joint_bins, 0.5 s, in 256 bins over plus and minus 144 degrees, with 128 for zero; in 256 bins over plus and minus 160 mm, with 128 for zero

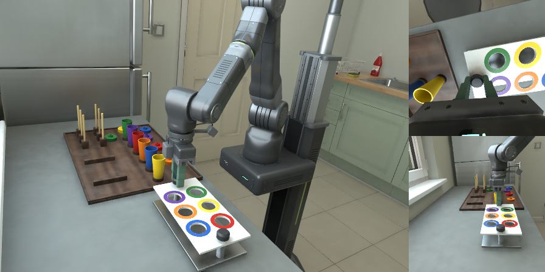R joints -27 35 94 0 51 -147, 498 147 76, 0 -1 -100, 10 99 -1, 29. Torso joints 455. Base. Camera 836 800 523, -49 -78 -39, -86 50 9

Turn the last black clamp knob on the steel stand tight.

128 128 128 128 128 181 0 128 128 128 128
